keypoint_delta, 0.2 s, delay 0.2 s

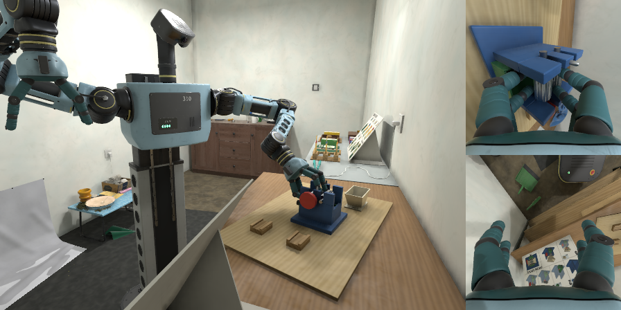R -381 60 556, 0 100 0, 79 0 61, 112, tips 19 -66 131, 19 66 131, -19 66 131, -19 -66 131. L 264 324 792, 56 64 -52, 49 -77 -41, 34, tips 18 26 130, 19 -24 131, -19 -24 130, -19 23 131. Base. Camera 416, 0 24 97, 100 0 0

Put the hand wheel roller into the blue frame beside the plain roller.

R500500500 L491489509498503501502496498t500499500i500500500m500499500r500502500 B500500500
